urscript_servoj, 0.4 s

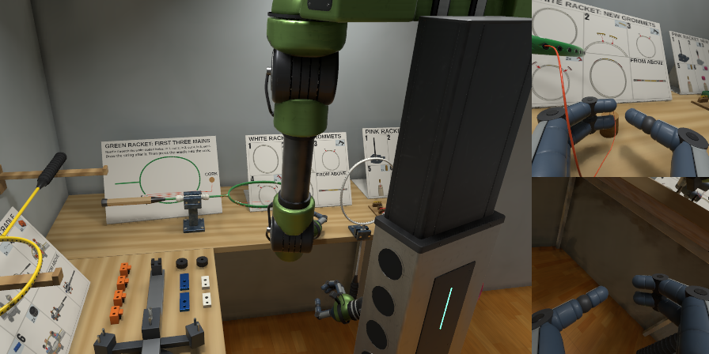R joints -92 -8 35 -110 -43 -141, 280 -45 637, 97 8 -22, 20 -79 58, 29, tips 0 -23 130, 12 22 131, -12 22 131. L joints -31 0 57 119 -53 -43, 485 -124 834, 82 -57 0, -57 -82 0, 10, tips 0 14 130, 12 -13 131, -12 -13 131. Torso joints 684. Base. Camera -555 660 1561, 79 -45 -42, -49 -87 3
servoj([-1.6137, -0.1466, 0.6127, -1.9268, -0.7556, -2.4665]) # right
rq_move(197) # right
set_thumb([0.000, -0.023, 0.130]) # right
set_index([0.012, 0.022, 0.131]) # right
set_middle([-0.012, 0.022, 0.131]) # right
servoj([-0.5440, 0.0031, 0.9954, 2.0853, -0.9181, -0.7516]) # left
rq_move(234) # left
set_thumb([0.000, 0.014, 0.130]) # left
set_index([0.012, -0.013, 0.131]) # left
set_middle([-0.012, -0.013, 0.131]) # left
set_torso([0.684])
set_base([0.000, 0.000, 0.0000])

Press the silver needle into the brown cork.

rq_move(196) # right
set_thumb([0.000, -0.024, 0.129]) # right
set_index([0.012, 0.022, 0.130]) # right
set_middle([-0.012, 0.022, 0.130]) # right
servoj([-0.5384, 0.0126, 0.9894, 2.0780, -0.9206, -0.7446]) # left
set_base([0.000, 0.000, 0.0001])
